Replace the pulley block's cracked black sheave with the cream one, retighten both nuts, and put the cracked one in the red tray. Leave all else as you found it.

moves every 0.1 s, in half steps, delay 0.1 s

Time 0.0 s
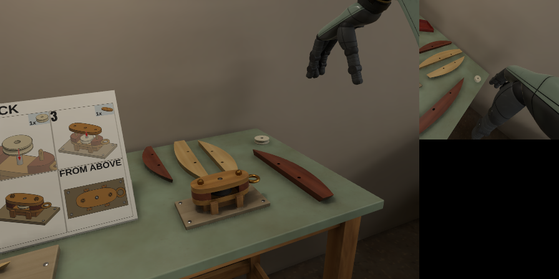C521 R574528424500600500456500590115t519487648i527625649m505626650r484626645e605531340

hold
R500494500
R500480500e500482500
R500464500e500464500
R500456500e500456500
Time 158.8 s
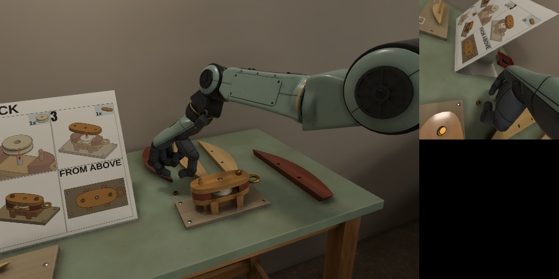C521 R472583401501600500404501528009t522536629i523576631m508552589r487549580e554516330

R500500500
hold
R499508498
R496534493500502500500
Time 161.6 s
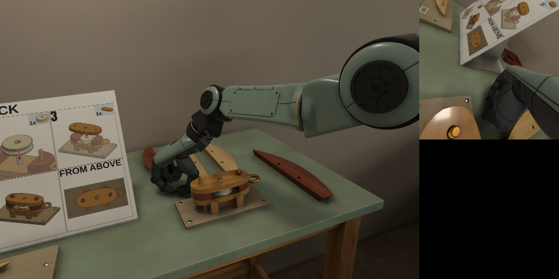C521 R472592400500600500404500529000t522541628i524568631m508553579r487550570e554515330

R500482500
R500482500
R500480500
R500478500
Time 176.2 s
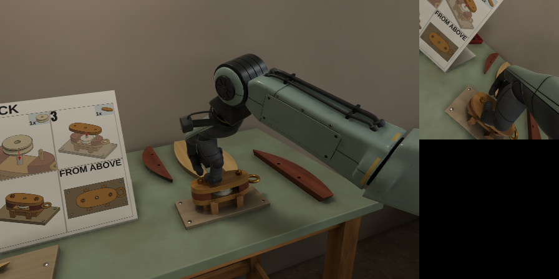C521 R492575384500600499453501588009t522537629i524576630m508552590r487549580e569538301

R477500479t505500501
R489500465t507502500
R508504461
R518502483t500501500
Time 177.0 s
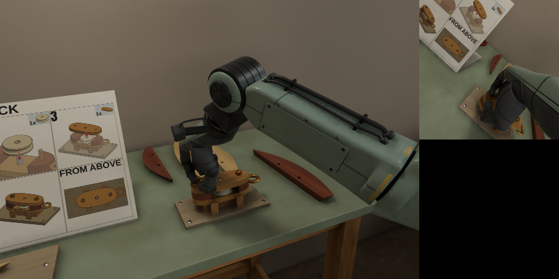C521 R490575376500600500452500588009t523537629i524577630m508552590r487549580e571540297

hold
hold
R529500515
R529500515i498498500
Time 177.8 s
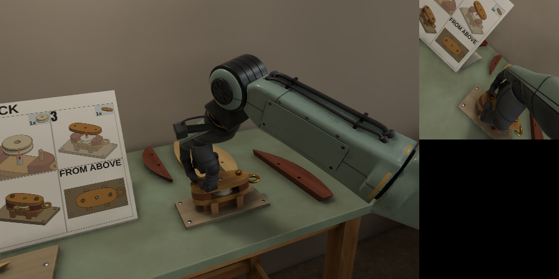C521 R491574378501600501452500588011t523537629i523580633m508552590r487549580e571540297

R486488508
R468494509i500500499
R476498507i500501500
hold
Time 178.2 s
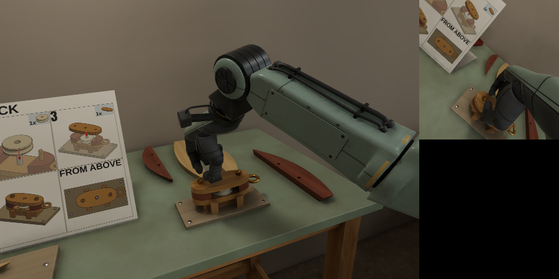C521 R490571380500600500453500589008t523537629i524575630m508552590r487549580e569538300

R505498502
R505498502
R501504502
R499514503
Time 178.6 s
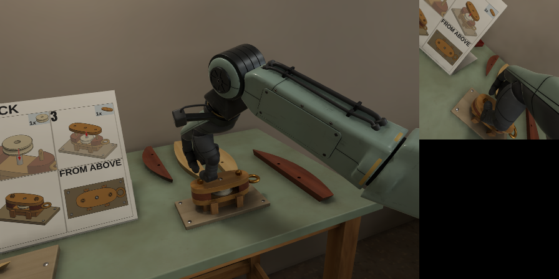C521 R491571380500600500453500588008t523537629i524576630m508552590r487549580e569538300

R501518502
R503514501
R503510501
R500506500
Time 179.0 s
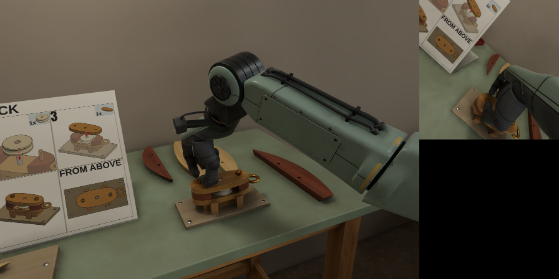C521 R490574381500600500453500588008t523537629i524576630m508552590r487549580e569539299

hold
hold
hold
R491500492
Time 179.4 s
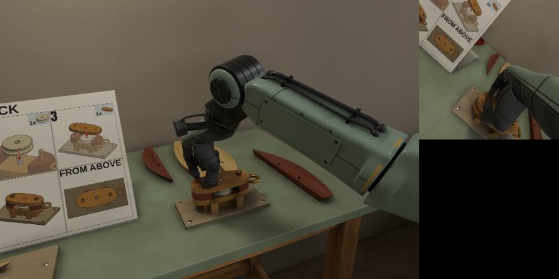C521 R490575381500600500453500588008t523537629i524576630m508552590r487549580e569539299

R481502483
R490502478
R506500478
R516500491
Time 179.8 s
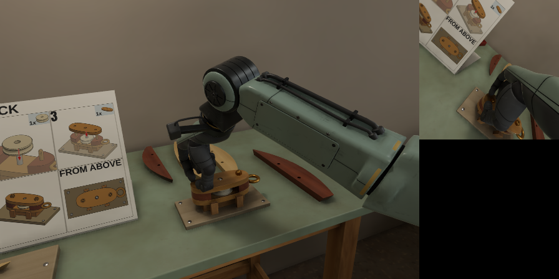C521 R488575378500600500453500588008t523537629i524576630m508552590r487549580e569539298

R518498508
R524500514
R528502516
R520502532i499497499
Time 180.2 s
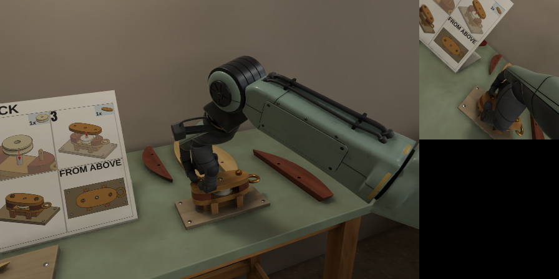C521 R490575377500600500452500588010t523537629i524579631m508552590r487549580e571540297

R498500540i500496499
R482498524
R478500498i500499500
R477500488i500501500
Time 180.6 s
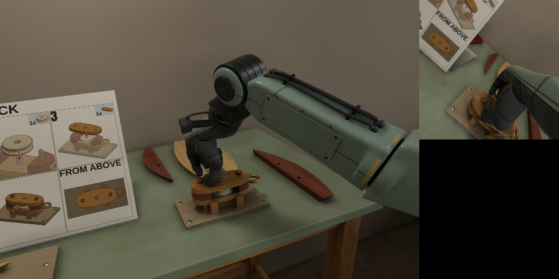C521 R491575384500600500453501588010t520535629i524575630m508552590r487549580e569538301

R478500485t504502499i500501500
R491500473
R508504461t503503498
R517502477t500501499
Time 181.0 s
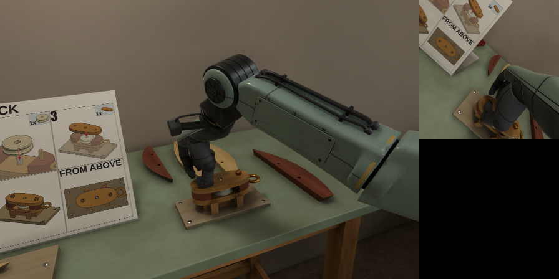C521 R488575380500600500453500588009t523536629i524576630m508552590r487549580e568538299

R519498501t499500500
R522500511
R528500516
R518500531i500496499
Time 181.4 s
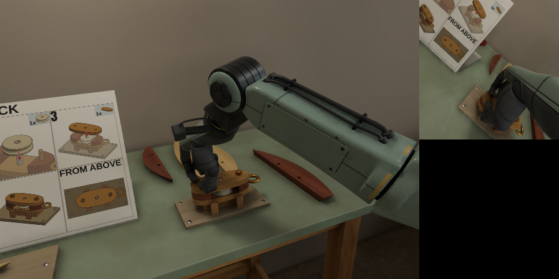C521 R490575377500600500453500588010t522537628i524580631m508552590r487549580e571540297

R498500540i500495499
R483500523i500498500
R478500498i499500500
R477498488i500501500
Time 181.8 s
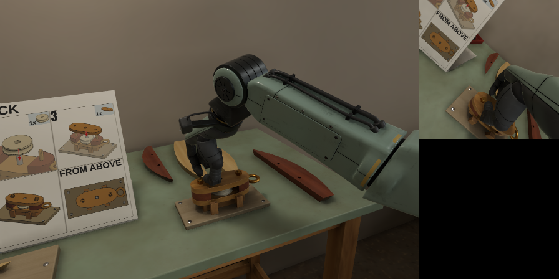C521 R491575384500600500453501588008t521536628i524575630m508552590r487549580e569538301

R476498486t504501500
R490500474t504502499
R506504462
R517502477t500501500
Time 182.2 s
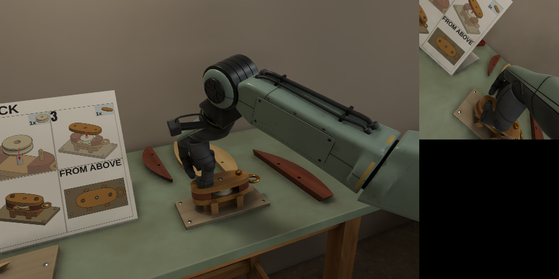C521 R488575380500600500453500588009t522536629i524576630m508552590r487549580e568538299

R521498500t499500500
R524500510
R528500516
R522500536
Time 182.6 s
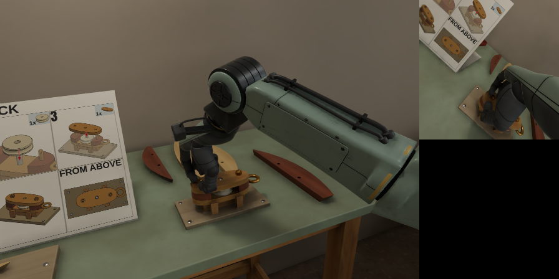C521 R490575377499600500452500588010t522537629i524578631m508552590r487549580e571540297

R502500545i500496499
R483500523
R476502495
R477500488
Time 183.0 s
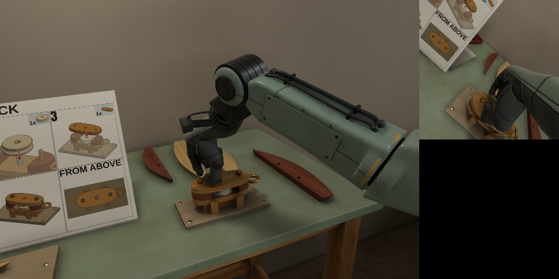C521 R492575384500600499453500588009t522536628i524576630m508552590r487549580e569538301

R476498486
R491498473t504503499i500501500
R508502461
R517502477t501501500
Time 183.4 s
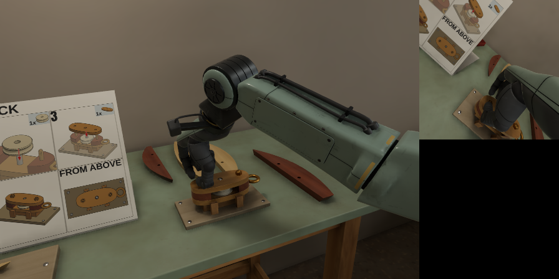C521 R488575380500600500453500588009t522536629i524576630m508552590r487549580e568538299

R521500500t499500500
R522500511
R528500514i499498499
R527500510i499496499
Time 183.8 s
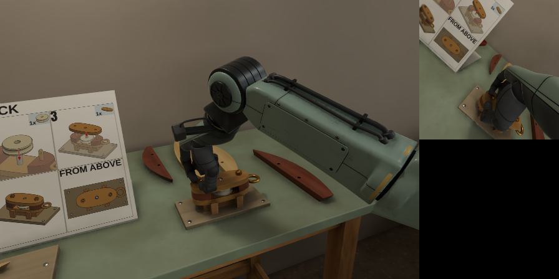C521 R490575377500600500453500588010t523537628i524579631m508552590r487549580e571540297

R514500501i500495499
R502502496
Ri500495498
hold
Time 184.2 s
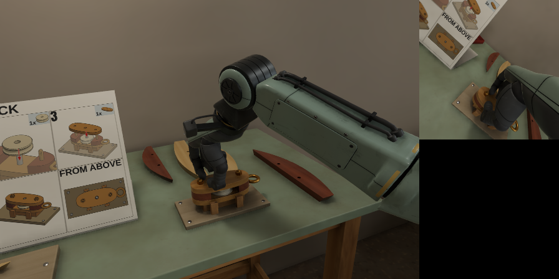C521 R494575379500600500454500589010t522537628i523578631m508552590r487549580e572540297

R498502501i501494498
R492502518
R486500536
R482500524i499500500
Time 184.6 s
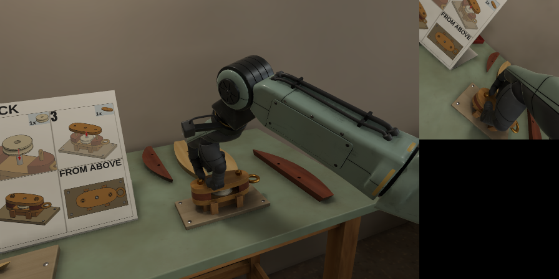C521 R493575381500600500453500588007t522537628i524573630m508552590r487549580e570539300

R481500499i500503501
R478498489
R476498490
R488500486t503502499
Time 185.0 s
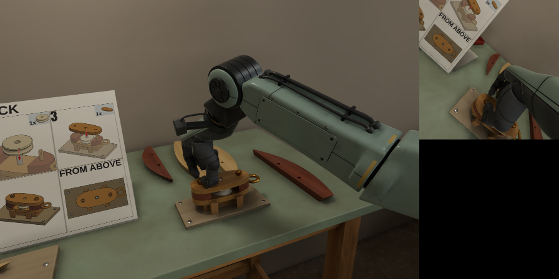C521 R489575382500600500453500588010t520535629i524575630m508552590r487549580e568538301

R502502483
R514502492
R516500505t499500500
R511500507
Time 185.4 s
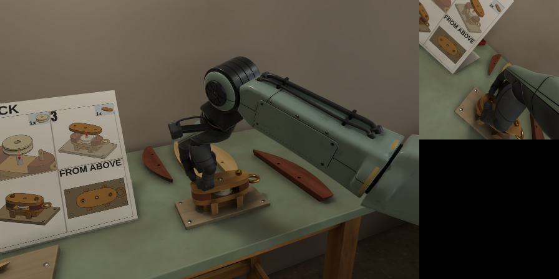C521 R489575380500600500453500588008t523537628i524576631m508552590r487549580e569539299

hold
hold
hold
R499498498500476500500
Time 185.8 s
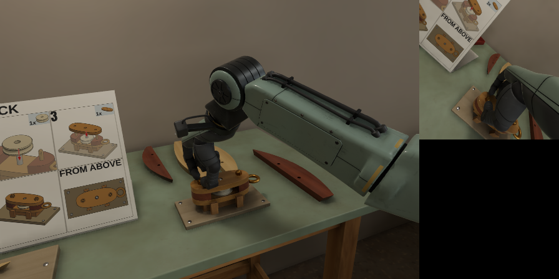C521 R490575381500600500453500588008t522537628i524576631m508552590r487549580e569539299

R497498499500452500500
R498500501500440500500
R497500502500436500500
R497500502499436503500
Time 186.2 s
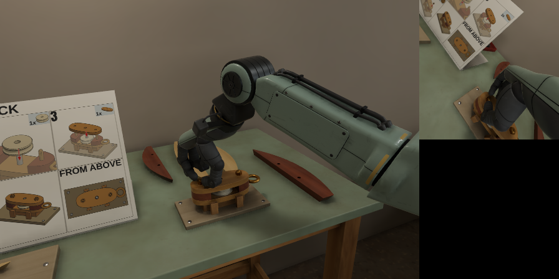C521 R490575380501600500429500571008t522537628i524576631m508552590r487549580e571539301

R498498501499434503500
R498498501498434501500
R498498501498438501500
R498500501498448501500
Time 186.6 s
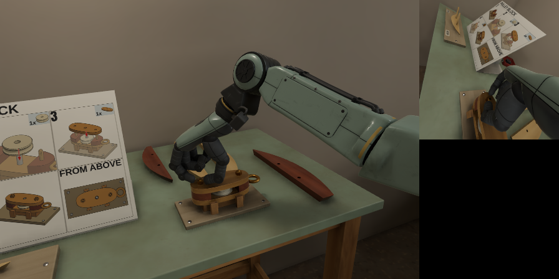C521 R489575381500600500404500528008t522537628i524576631m508552590r487549580e570535310

R497500499500470500500
R500498500500490500500
hold
hold
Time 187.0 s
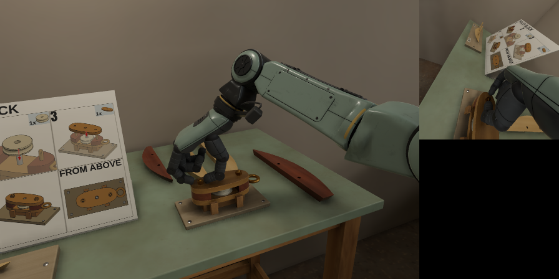C521 R489575381500600500400500503008t522537628i524576631m508552590r487549580e568532315

Rt501501500i500498500
Rt500504500i500495500
hold
Ri500495500
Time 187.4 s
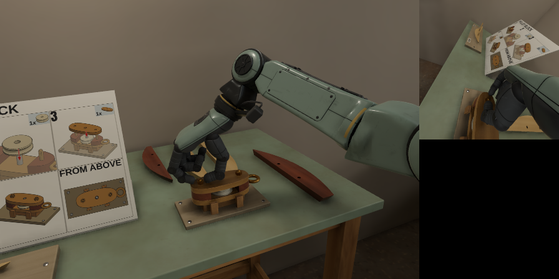C521 R489575381500600500400500503006t522538629i524574631m508552590r487549580e568532315

Rt500502500i500495500
Rt500502500i500495500
Rt500503500i501495500
Rt501502499i501496498
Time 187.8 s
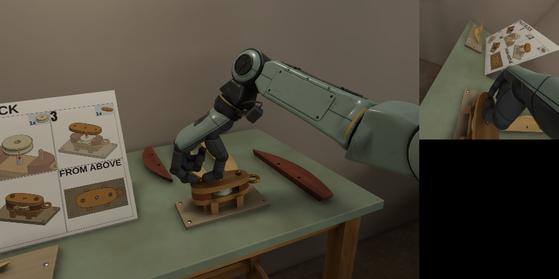C521 R489575381500600500400500503000t522541629i524568631m508552590r487549580e568532315

R500502500500504500500t501503498m500500498r500500498
R502502499500524500500m500500497r500500497
R502502499500544500500m500500496r500500497
R502500499500556500500t501506498i501494497m500500497r500500497
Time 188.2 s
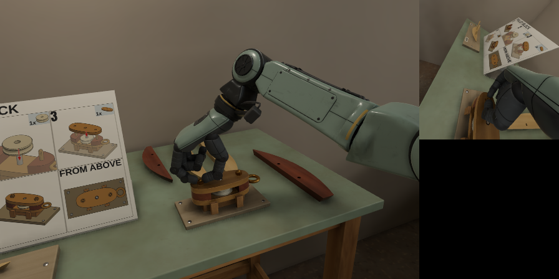C521 R489575381500600500401500511000t522541628i525568631m508552588r487549578e569533314

R503500498500564500500
R503500498500566500500t501507497i501493496m500500498r500501498
R503502498500564500500
R502502496502564499500t501507497i502491496m500500498r500501499
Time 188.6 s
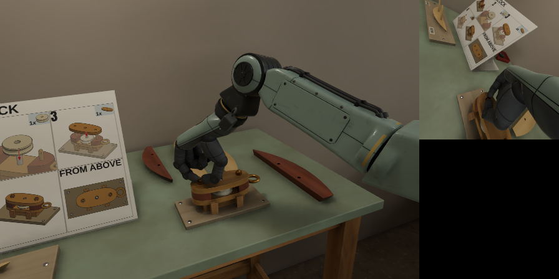C521 R490575381500600499416500555000t522542629i525568631m508552585r487549575e571538305

R502502496502564499500
R502502496500564500500t501508496i502490494m500500498r500500499
R502502495500566500500
R502502495501568497500t501510495i501489493r500500498
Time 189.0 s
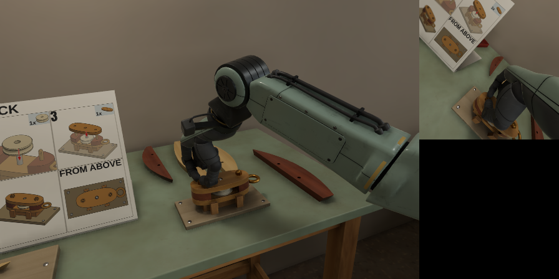C521 R490575381499600499452500588000t523542629i525568632m508553583r487550574e570539299

R502502495501570497500
R502502495499570498500
R502502495499570498500t502511495i503487493m500501498r500500499
R502502495501572497500
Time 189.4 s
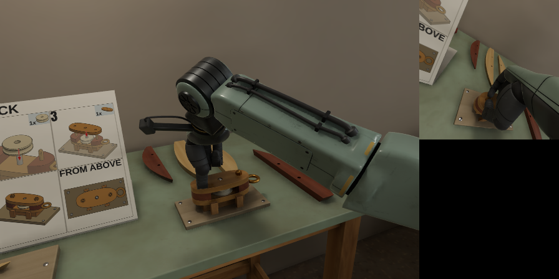C521 R491575380499600500503500600000t522542629i524568631m508552582r487550572e562536299

R501502493501572497500t502513494i503486492r500501499
R499502494499566498500
R498502497499558498500t503514493i499485491m500500499r500501499
R496502498499540498500
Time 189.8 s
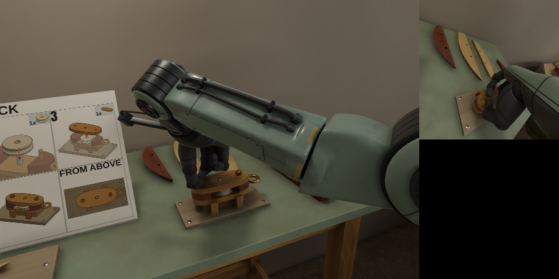C521 R491575379500600500553500585000t521542629i531568632m508553580r487551571e550528304

R497502499499518498500t505515492i496485490m500500498r500500499
hold
R499502498t506516492i497483489r500500499
Rt506517490m500500499r500500499
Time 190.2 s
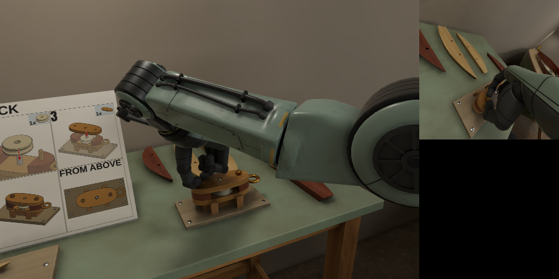C521 R491575379500600500568500574000t520542629i524568631m508553578r487551570e545524307

Rt503509496i502491496
Rt499500500i499500500m500500501r500500501
Rt499499500i500501500m500500501r500500501
hold
Rt500498500i500501500
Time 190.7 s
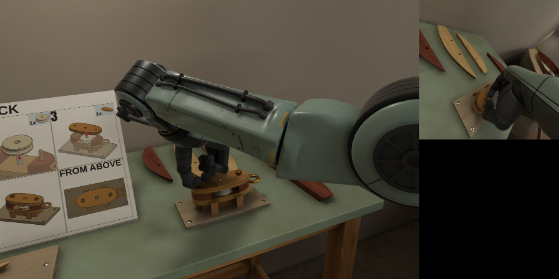C521 R491575379500600500568500574001t520541629i524568631m508553578r487551570e545524307

Rt500498500i500501500
Rt500495500i499506500
Rt501495500i498509500m500499505r500498505
Rt502497500m500499508r500499506
Ri500502500m500499508r500499506
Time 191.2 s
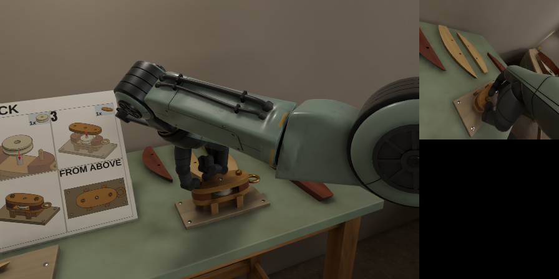C521 R491575379501600500567500574008t520537629i524574631m508553579r487550571e545524306

R500496500t501501500m500500506r500499505
R500490500
R502484499m499500502
R503478494r500500501
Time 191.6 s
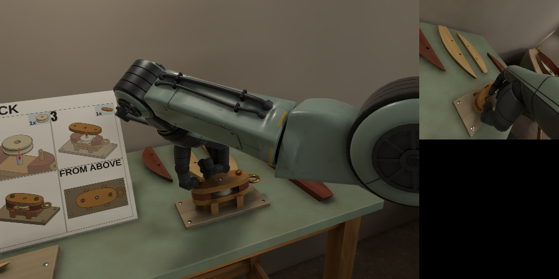C521 R491574379501600500567500574009t522536629i524577631m508552588r487548579e545524307

R505480493m500500501
R502484496
R500490500
hold
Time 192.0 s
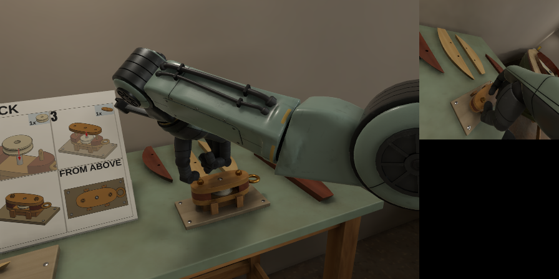C521 R491570378500600500567500574009t522537629i524577631m508552589r487548579e545524306

hold
hold
hold
R500480500501496502500t500496500i499503500
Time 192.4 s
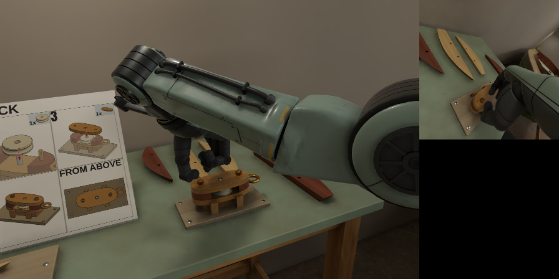C521 R491570378501600500567500574009t522537629i524577631m508552589r487548579e545524306

R502458499501492502500t500492501i499507499
R504440495500480500500t500489501i499510499
R506430494499466498500t500489501i499511500
R510426490499456498500t498489505i498511506
